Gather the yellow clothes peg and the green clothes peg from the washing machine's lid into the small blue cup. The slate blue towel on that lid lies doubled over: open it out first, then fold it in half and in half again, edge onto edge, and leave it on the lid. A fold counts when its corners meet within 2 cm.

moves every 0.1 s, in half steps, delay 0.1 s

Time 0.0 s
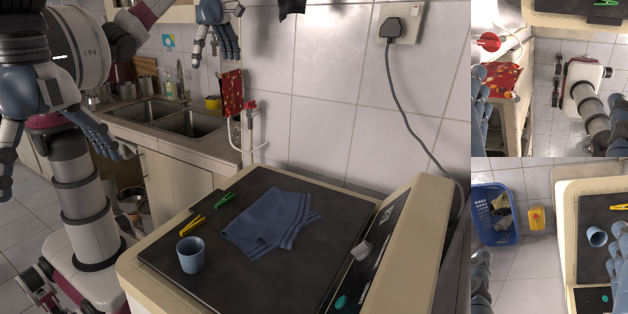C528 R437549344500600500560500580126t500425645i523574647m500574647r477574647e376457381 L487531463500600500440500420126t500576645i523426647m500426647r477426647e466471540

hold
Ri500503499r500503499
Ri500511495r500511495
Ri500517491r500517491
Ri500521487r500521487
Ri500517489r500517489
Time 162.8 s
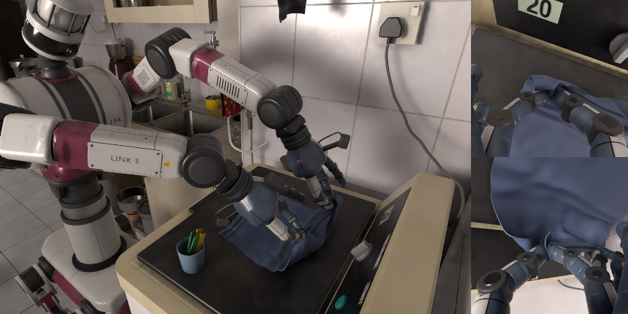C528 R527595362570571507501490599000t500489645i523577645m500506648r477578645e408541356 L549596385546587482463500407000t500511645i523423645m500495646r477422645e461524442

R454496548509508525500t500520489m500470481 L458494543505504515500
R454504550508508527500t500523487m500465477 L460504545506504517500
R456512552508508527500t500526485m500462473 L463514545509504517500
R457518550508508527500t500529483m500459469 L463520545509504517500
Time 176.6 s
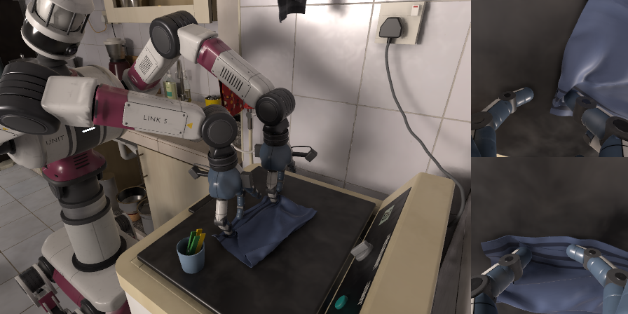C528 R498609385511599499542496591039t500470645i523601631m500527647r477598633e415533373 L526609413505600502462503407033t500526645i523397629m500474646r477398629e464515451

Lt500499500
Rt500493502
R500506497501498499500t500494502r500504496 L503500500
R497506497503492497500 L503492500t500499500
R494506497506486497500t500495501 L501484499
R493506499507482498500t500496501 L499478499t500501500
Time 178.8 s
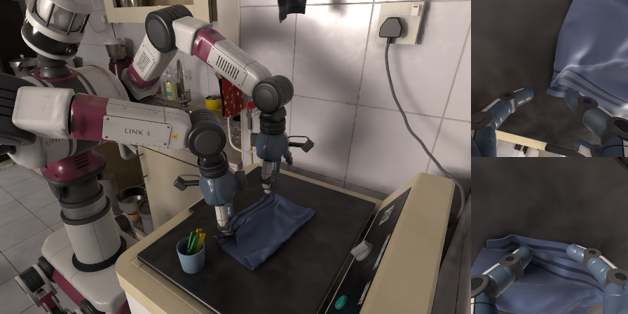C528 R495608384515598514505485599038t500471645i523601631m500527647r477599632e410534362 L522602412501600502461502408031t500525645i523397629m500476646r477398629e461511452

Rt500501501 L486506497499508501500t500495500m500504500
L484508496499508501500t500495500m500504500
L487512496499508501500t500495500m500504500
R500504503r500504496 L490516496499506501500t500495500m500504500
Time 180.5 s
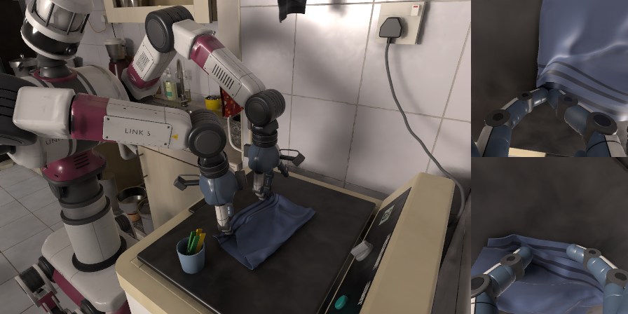C528 R495608384515598514505485599037t500472645i523601631m500527647r477599632e410534362 L517609411500600500453500412000t500506645i523397629m500492647r477398629e461512452

L503508503t500470479i500506505m500543465r500506505
Rt500498500 L504506507i500506505r500506505
L507506510i500506505r500506505
Rr500504496 L510506513i500506505r500507505
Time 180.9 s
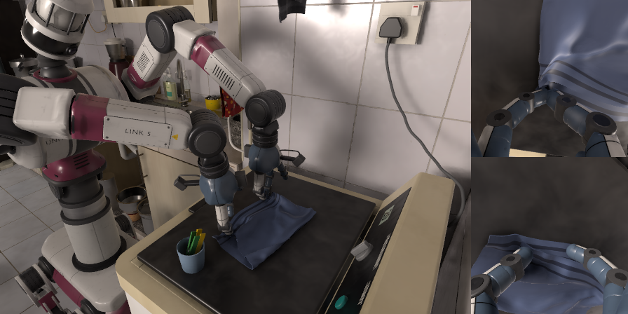C528 R495608384515598514505485599037t500472645i523601631m500527647r477598633e410534362 L517610411500600500452500412000t500504644i523404635m500494646r477404634e462512452

L512508514i500506504r500507504
L513508515i500504503r500507504
L513508515i500503502r500507504
R501502499t500498501r500504496 L513508515i500503502r500507504
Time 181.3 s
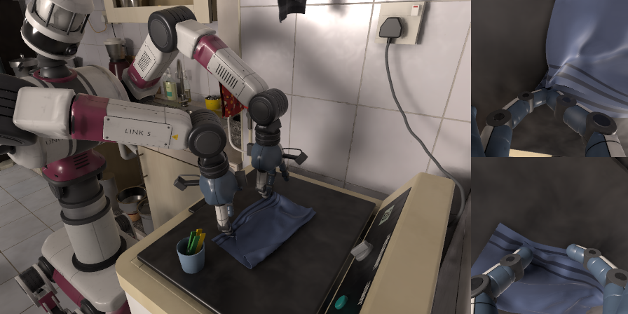C528 R495608385515598515505485599036t500472644i523601631m500527647r477598633e410534362 L519610413500600500453500412000t500504644i523410639m500494646r477412639e463512453

L513508515i500501501r500507504
L512508514i500501501r500507503
Rt500497501 L509508511
Rr500504496 Li500500499
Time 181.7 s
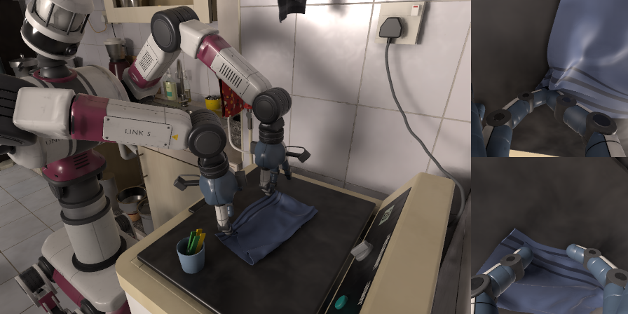C528 R495608385515598515505485599036t500473644i523601631m500527647r477598633e410534362 L521610416500600500452500412000t500504644i523412640m500494646r477420644e465512455

Li500499499
Li500501500
Rt500497501 Li500505503
Rr500504496
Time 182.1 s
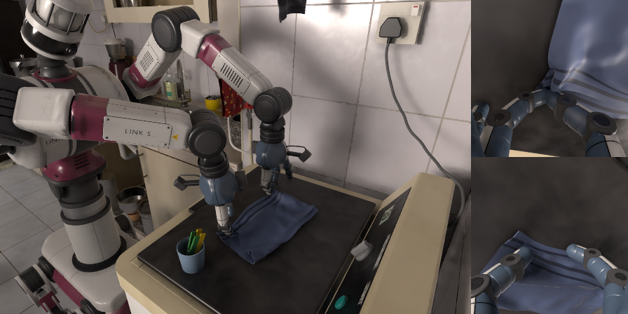C528 R495608384515598515505485599036t500472645i523601631m500527647r477598633e410534362 L522610416500600500453500412000t500504644i523412640m500494646r477423645e465512455

L503508506i500505502
L506508508i500502501
Rt500496501 L509508511i500502501
Rr500504496 L509508508i500503501
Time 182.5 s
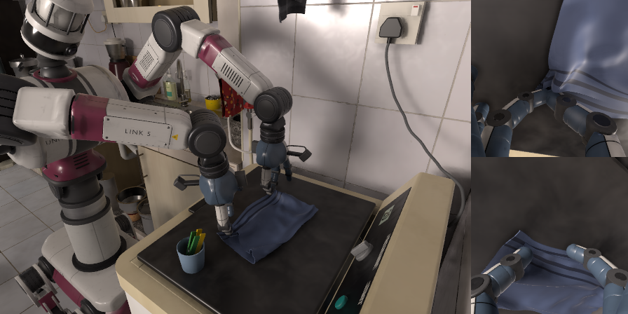C528 R495608384515598515505485599037t500472645i523601631m500527647r477597634e410534362 L522610417500600500453500412000t500504644i523418644m500494646r477423645e465512455

L506508506i500502501
Li500502501
Li500502501
Rr500504497
Li500501500
R500498500 L501504504t500477484i500497498m500538472r500497499
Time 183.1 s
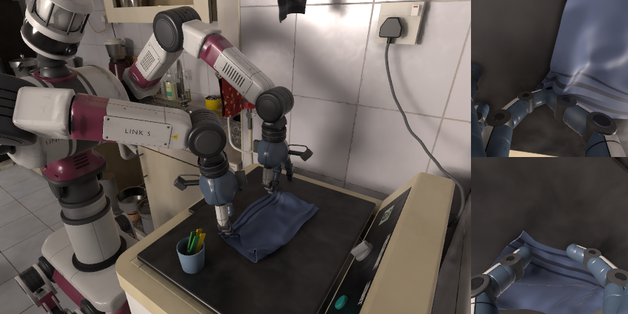C528 R495608385515598515505485599037t500472645i523601631m500527647r477597634e410534362 L523610417500600500452500412000t500504644i523422645m500494646r477423645e466512455

R500492500r500504496 L500498506t500496495i500487493m500516489r500489495
R500484500 L497490509t500517500i500486492m500489499r500480488
R499476501t500501500r500504497 L490480513t500523502i500483489m500480501r500483489
R501472501499506496500r500502498 L485472516500502497500t500520502i500486490r500487491
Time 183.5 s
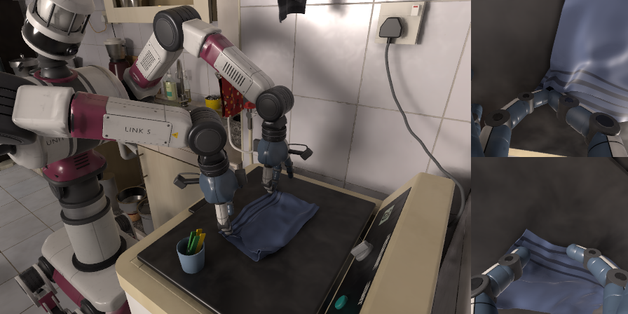C528 R495607384515598515505484599040t500469646i523601631m500527647r477599632e410533362 L523609418500600500453500412000t500508643i523412640m500494644r477413640e465511456

R507474498496516493500t500503499r500504497 L483468514497506494500i500490492r500492494
R510476496494524492500 L486468512494508492500i500494495r500495496
R510480496493526490500r500501499 L489472512496510490500
R510484496494522492500 L492476509497508492500r500498498
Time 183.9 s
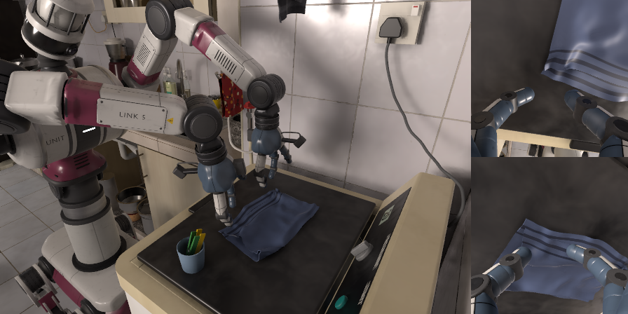C528 R496600384521597509517487598037t500471645i523601631m500527647r477603629e407526365 L520601422505600497449500414034t500527645i523398630m500475647r477399631e458502461

R508488497496518493500r500501499e494486506 L493482504497506494500
R507492498496512496500 L496490504497504497500
L499496501
hold
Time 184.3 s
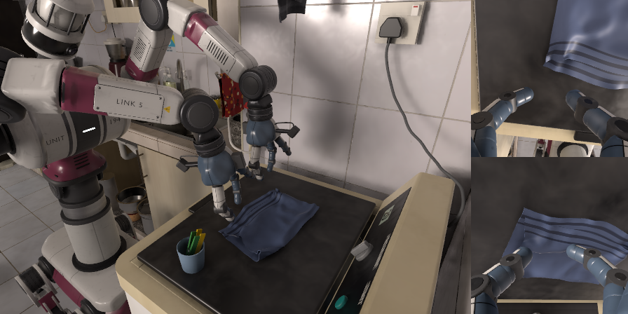C528 R498598383526597503527489596037t500472645i523601631m500527647r477601631e407524366 L519598423508600495445500416035t500528645i523397629m500474647r477399631e456500463

hold
hold
hold
hold
Re500514486 L500500500
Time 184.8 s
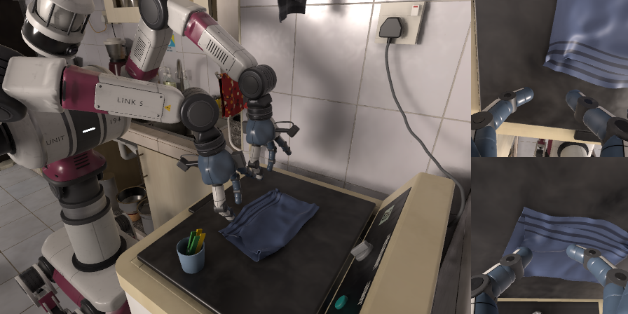C528 R498598383526597503527490596037t500472645i523601631m500527647r477601631e407524366 L519598423508600495445500416035t500528645i523397629m500474647r477399631e456499463

Re499530472
Re499536469
Rt500495500m500505500e501532476 L503500500t500505500m500495500
R501502499499502499500 L513498498499500496500t500506500m500494500
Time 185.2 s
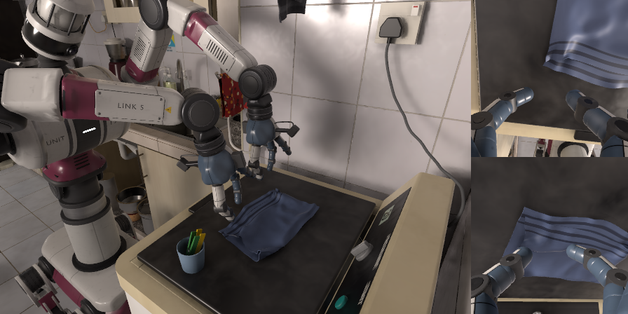C528 R498598383526597503527490596037t500472645i523601630m500527647r477601631e407529362 L519598423508600495445500416035t500528645i523397629m500474647r477399631e456499463

R506506494497502497500t500495500 L527498495498502493500
R507508493496504496500 L538496492498502493500m500497500
R508508491496508496500 L545494491497502492500
R510510493496512493500 L551492488496504490500
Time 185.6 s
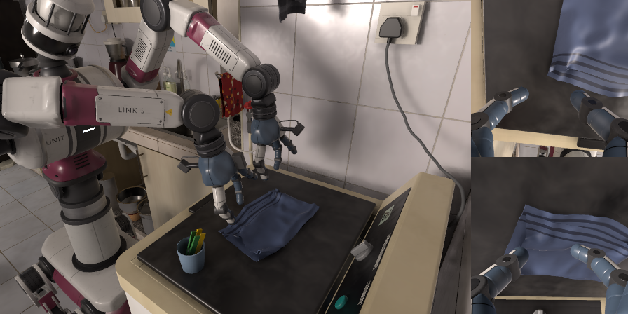C528 R499598382528596501529491595046t500467645i523601630m500531647r477601631e407531360 L523597422512599494444501417046t500533645i523397629m500469647r477399631e458501462

R515510495494514492500 L552492483497504489500
R521514498493518493500 L552492475498506490500
R527516504491524495500 L547494468497506492500
R533518509490530493500e529508545 L542496462498508493500
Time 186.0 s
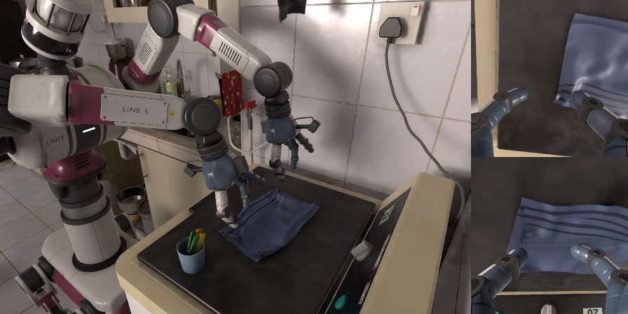C528 R503601381532594492541494591047t500467645i523601630m500532647r477601631e410530366 L536595417519598491441504419047t500533645i523397629m500468647r477399631e464507460

R534520516490532493500e533518549 L533496460498508493500
R531522516491530495500e532524547 L527498457499508496500
R526522516494524494500 L523500459499506496500
R514524517496516496500 L515502464499504499500
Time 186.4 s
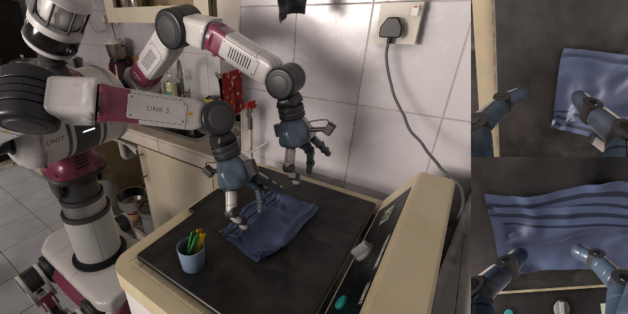C528 R509605383533592480558497582047t500467645i523601630m500532647r477601631e415533373 L542594409521597489438505422047t500533645i523397629m500468647r477399631e467512457

R506522514497510497500 L506502470
R500516508 L502500480
R497510506 L501502490
hold
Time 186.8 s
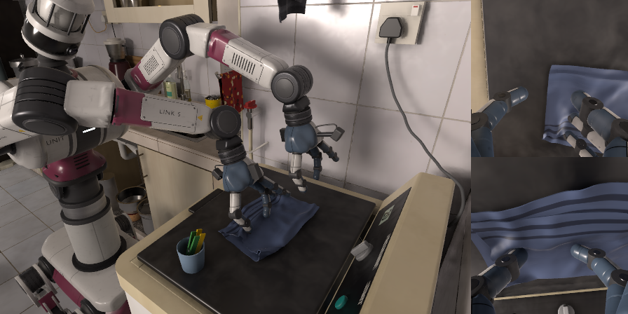C528 R511609386532591476564498576047t500467645i523601630m500532647r477601631e418536378 L544595403522597488436505423047t500533645i523397629m500468647r477399631e469517454

hold
L500500500
hold
hold
R500504500499500501500
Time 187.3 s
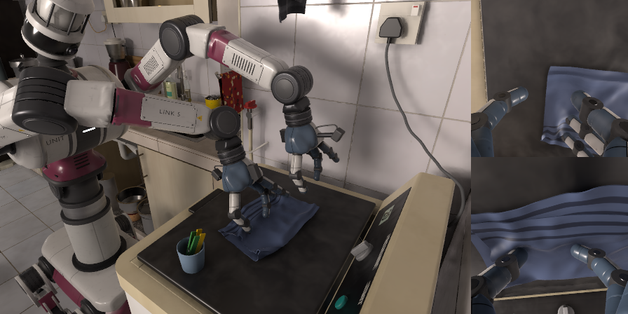C528 R511609386533591475564498577047t500467645i523601630m500532647r477601631e418535378 L544595403522597488436505423047t500533645i523397629m500468647r477399631e469517454

R500504500497502503500t500499501
R497504503497502503500
R493506504
R485506510
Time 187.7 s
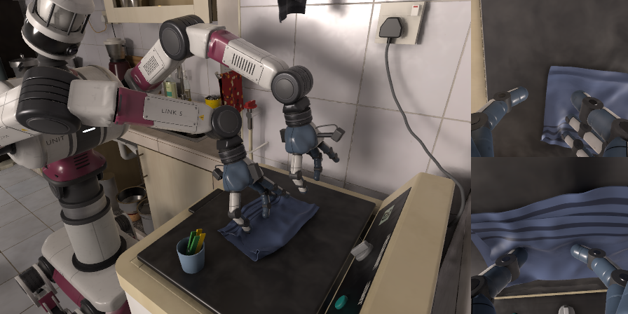C528 R510609386531591473565500576047t500466645i523601630m500531647r477601631e419536379 L544595403522597488436505423047t500533645i523397629m500468647r477399631e469517454

R476508516m500501500
R471512522
R467516526
R465518528t500499500
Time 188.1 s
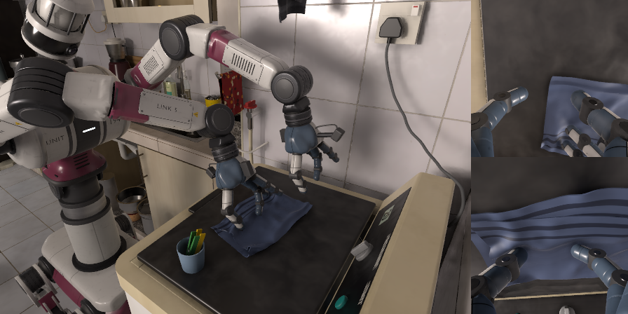C528 R506609390532591473565500576048t500466645i523601630m500532646r477601631e417532379 L544595403522597488436505423047t500533645i523397629m500468647r477399631e469517454

R462520528
R465522525
R468524522
R478524517
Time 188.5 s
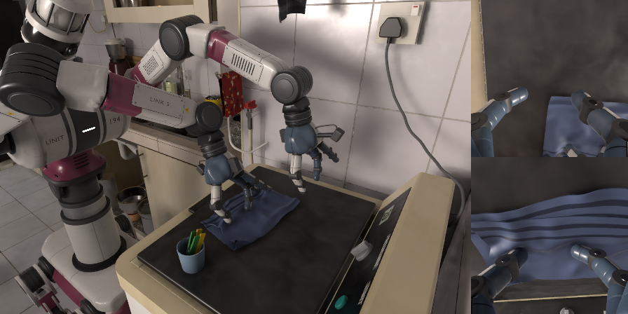C528 R500609394532590472565500576047t500467645i523601630m500531646r477601631e415526380 L544595403522597488436505423047t500533645i523397629m500468647r477399631e469517454

R486524512m500502501
hold
hold
hold
Rm500503502e504514490
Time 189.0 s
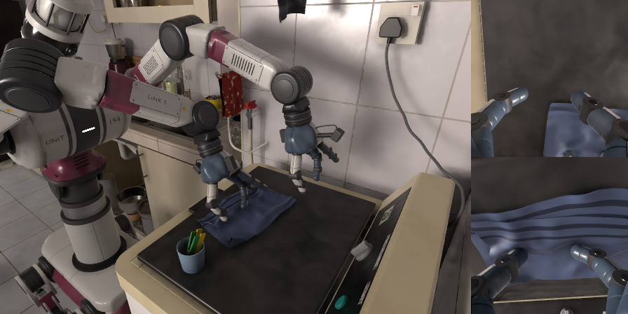C528 R498609396532591472565501576047t500467644i523601630m500531646r477601631e414525380 L544595403522597488436505423047t500533645i523397629m500468647r477399631e469517454

Re504530470
Re508548457
Re509560453
Rt500498501e509568453
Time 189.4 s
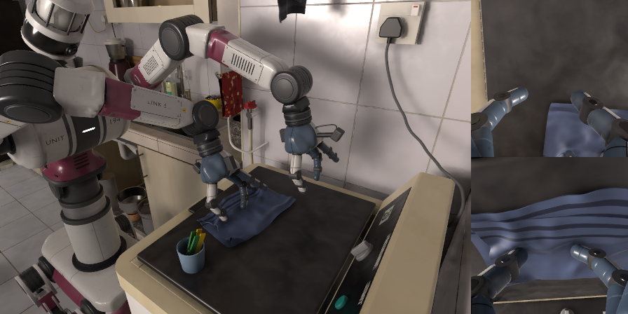C528 R498609396532591472565500576047t500466645i523601630m500531646r477601631e415531373 L544595403522597488436505423047t500533645i523397629m500468647r477399631e469517454

R497520503m500504502e506562462 L497500497
R499512501e504538479 L486502489501502501500
R499502501t500499501 L471504484501502504500
R500490500m500505502 L460506478502502507500
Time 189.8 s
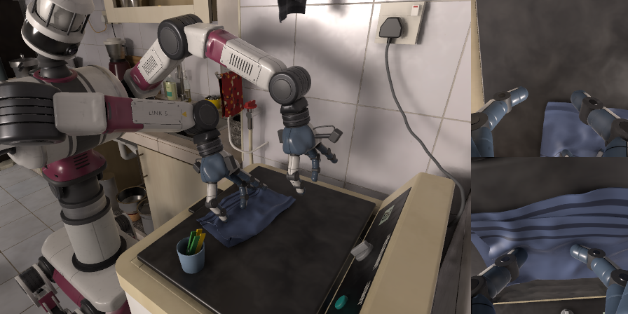C528 R497609396531591473565500576048t500466645i523601630m500531647r477601631e415538368 L541595401521597489436505424047t500533645i523397629m500468647r477399631e467516453

R503478503 L451508476500502508500
R504472507500500500500t500501500m500501500 L449510476500502508500
R505476515499500499500m500498499 L447514477502502507500
R506484523497502497500m500497498 L447520477503502508500
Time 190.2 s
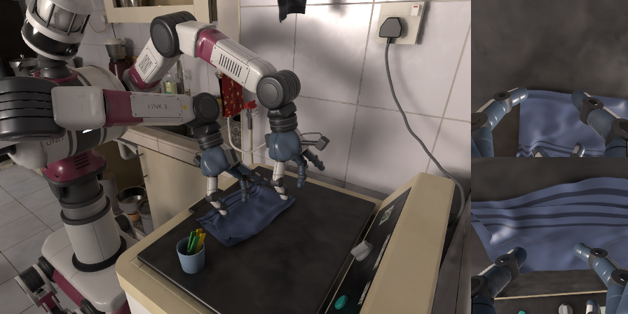C528 R498605397531591473565500576052t500465646i523601630m500535648r477601631e415536369 L531597397516598489435502424047t500533645i523397629m500468647r477399631e464515451

R508490530497502497500 L451524478504502510500
R508496535497502497500e512500528 L457524484504500510500
R508502535497502497500e516508529 L466524489504500507500
R506506531497502497500 L474520492503502506500
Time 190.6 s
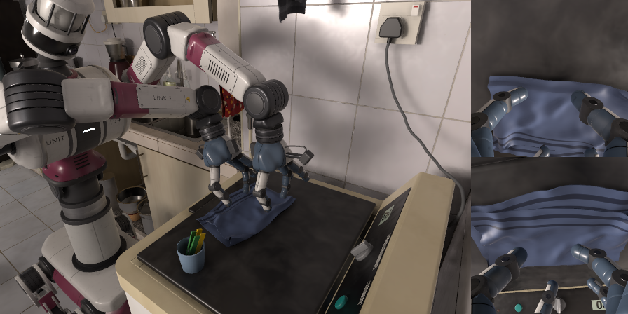C528 R500603403533590471566500575048t500466645i523601630m500532646r477601631e417535375 L521601393510599491434500425047t500533645i523397629m500468647r477399631e460515448

R506506523497502497500 L481514493
R503504511 L490508499
R500502503 L497504500
hold
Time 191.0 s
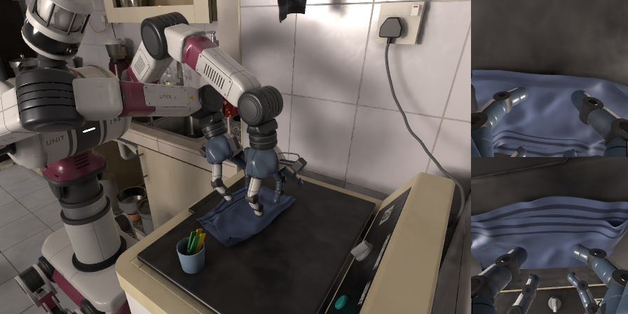C528 R501603407533589469567501574048t500466645i523601630m500532646r477601631e419535379 L518603392508599492433500425047t500533645i523397629m500468647r477399631e459515447

hold
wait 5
R500510500 L500508500
R500518500499498499500 L500516500
R499522501 L500522500
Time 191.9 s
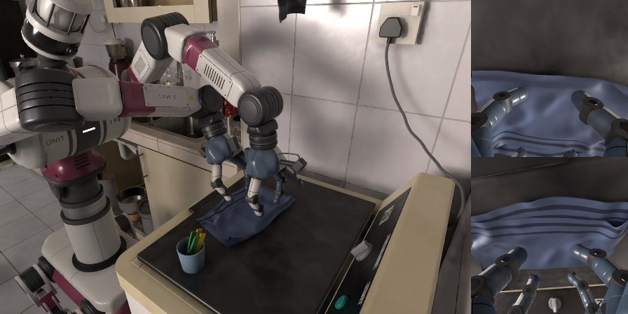C528 R500604407534589469567501574048t500466645i523601630m500532646r477601631e419536379 L518604392508599492433500425047t500533645i523397629m500468647r477399631e459515447

R499522501500500497500 L500522500
R499520501 L499518501
R499516501499500499500 L499516501
R499512501 L500512500
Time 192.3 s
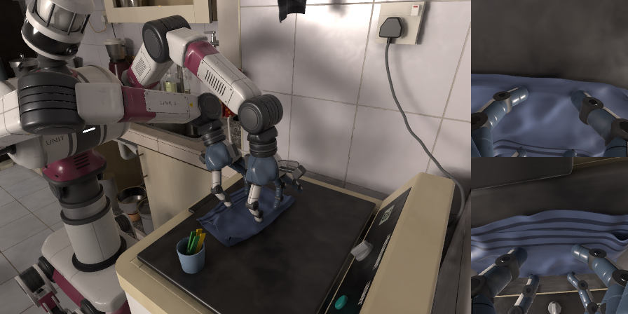C528 R500608407535588468567500574048t500466645i523601630m500532646r477601631e419537379 L518608392508599492433500425047t500533645i523397629m500468647r477399631e460517446

R500508500 L500508500
R500506500
Rt500500499
hold
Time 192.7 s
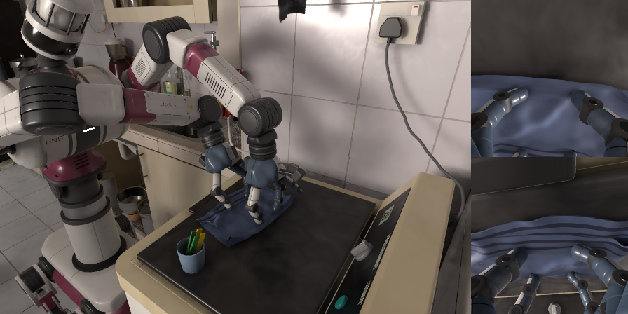C528 R500609407535588468567501575048t500466645i523601630m500532646r477601631e419537379 L518609392508599492433500425047t500533645i523397629m500468647r477399631e460518445

hold
Rm500500501 Lm500499500
hold
L500504500t500501500
hold
Rt500501501 L500506500
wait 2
Rt500505500m500495500 Lt500495500m500504500r500498498
hold
R501508499t500505500
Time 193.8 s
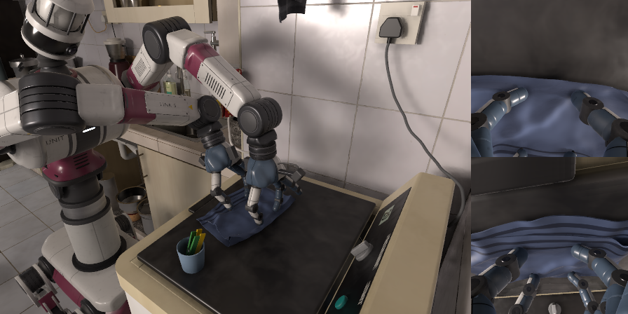C528 R500609408536588468567500575047t500467645i523601630m500532647r477601631e419537379 L518609392508599492433500425047t500533645i523397629m500468646r477399631e460518445

Rt500506500m500495500 Lt500495500m500504500
R503506500m500495500 Lt500495500m500504500
R501506501t500506500m500495500 L501508499t500495500
Rt500506500m500495500 Lt500495500m500504500
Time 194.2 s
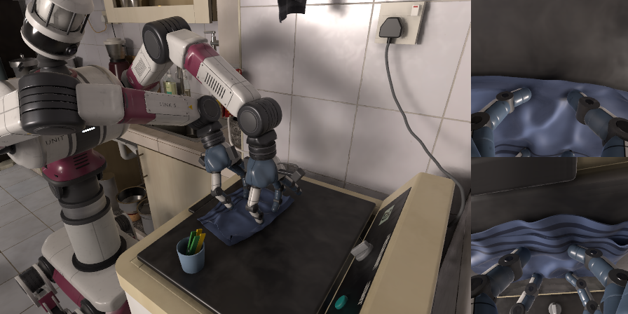C528 R500609407535588468567501575039t500470645i523601630m500527647r477601631e419537379 L518609392508599492433499425038t500529645i523397629m500473646r477400631e460518446

Rt500506500m500495500 L501506501t500495500m500504501
Rt500506500m500495500 Lt500495500
Rt500506499m500495500 Lt500495500m500504500
Rt500506499m500495500 L501508499t500496500m500505500
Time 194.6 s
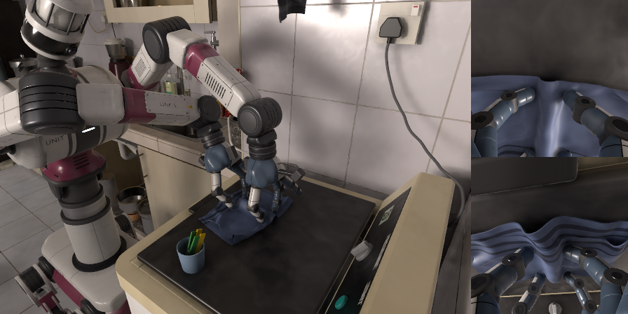C528 R500609407535588467567501575030t500474646i523601630m500522647r477601631e419537379 L518609392508599492433499425029t500524645i523397629m500477646r477400631e460518446

Rt500506499m500495500 Lt500496500
R503506500t500506500m500495500 Lt500496500m500504500
Rm500495500 Lt500496500m500504500
Rt500505500m500495500 Lt500496501m500504501
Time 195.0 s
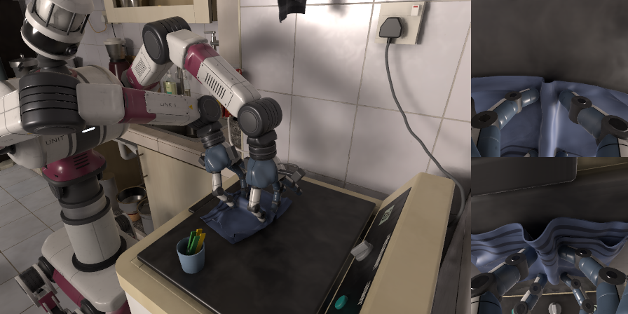C528 R500609407535588467567501575019t500479645i523601630m500516647r477601631e419537379 L518609392508599492433499425019t500519644i523397629m500482646r477400631e460518445

Rt500505500m500495500 Lt500496501m500504501
Rt500506500m500495500 Lt500496500m500504500
Rt500506500m500495500 L501508501t500495500m500505500
Rt500506500m500495500 Lt500495500m500505500
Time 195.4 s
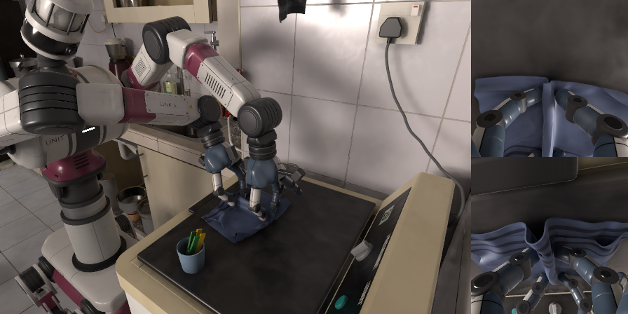C528 R500609407535588467567501574011t500482645i523601630m500511647r477601631e419537379 L518609392508599492433499425012t500515645i523397629m500486646r477400631e460518445

Rt500506500m500495500 Lm500504500
Rt500506500m500495500 Lt500496500m500505500
Rt500507500m500494500 Lt500500501m500505500
Rt500507499m500494499 Lt500501500m500505500
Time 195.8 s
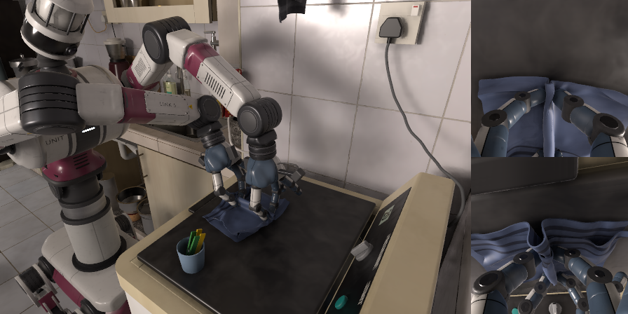C528 R500609407535588467567501574002t500486646i523601630m500506647r477601631e419537379 L518609392508599492433499425004t500512645i523397629m500490647r477400631e460518445

R503508503t500508499m500494499 Lm500506500
R503508503t500509496i500501499m500488494r500501499 Lm500506500
Rt500521489i500499501m500470482r500499501 Lt500498500m500502499r500498498
Rt500532481i500496504m500457466r500496504 Lt500486494i500503503m500519489r500500499
